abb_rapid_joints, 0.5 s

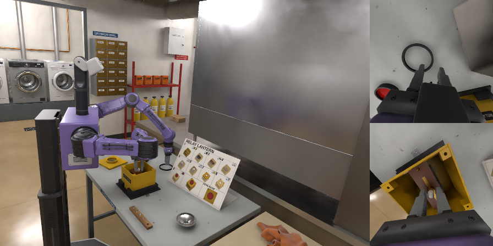R joints 94 29 78 122 -63 -96 -151, 353 -32 123, 0 0 -100, 100 4 0, 26. L joints 115 9 27 77 -24 -57 39, 576 147 65, 0 0 -100, -16 -99 0, 36. Torso joints 743. Base. Camera 148 -1345 809, 33 90 -28, 95 -32 8
T_ROB_R: MoveAbsJ [94.4,28.9,78.1,121.7,-63.1,-95.7,-150.6], vmax, fine, tool0;
T_ROB_R: g_MoveTo 26.0;
T_ROB_L: MoveAbsJ [115.3,8.6,27.1,77.1,-23.6,-56.6,38.6], vmax, fine, tool0;
T_ROB_L: g_MoveTo 36.0;
Set_torso [742.9];
Set_base [0.0,0.0,0.0];

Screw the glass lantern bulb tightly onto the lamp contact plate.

T_ROB_R: MoveAbsJ [96.6,28.5,76.3,121.6,-62.6,-93.5,-133.2], vmax, fine, tool0;
T_ROB_R: g_MoveTo 6.6;
Set_base [-0.1,0.0,0.0];
